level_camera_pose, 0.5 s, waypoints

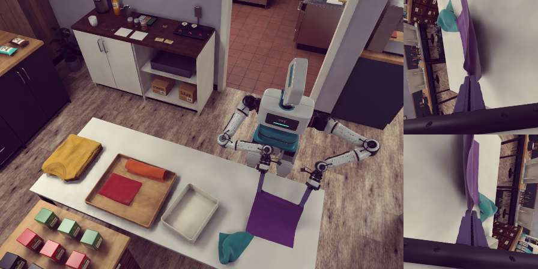R 353 1575 850, -21 63 -75, -32 -77 -56, 2. L 597 1577 752, -43 63 -65, 21 77 60, 2. Base. Camera 1721, 0 77 64, 100 1 0
R588894463479563425468423444002 L649894438457563435521577560002 B500500500

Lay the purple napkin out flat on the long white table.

R598915488492570429456433440000 L660916464450568446517569571000
